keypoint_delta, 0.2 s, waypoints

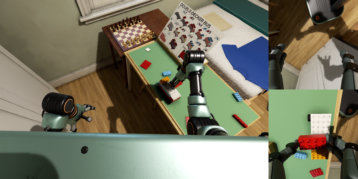R 270 664 384, -1 100 0, -84 -1 -54, 57, tips 0 -39 145, 12 35 146, -12 35 146. L -253 619 145, 0 100 0, -38 0 -92, 126, tips 0 75 145, 12 -74 147, -12 -74 147. Base. Camera 817, 0 89 46, 100 0 0

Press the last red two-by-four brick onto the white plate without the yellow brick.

R499501501487500493513500509t500532490i500474493m500474493 L499501501499500500499501500 B465517478
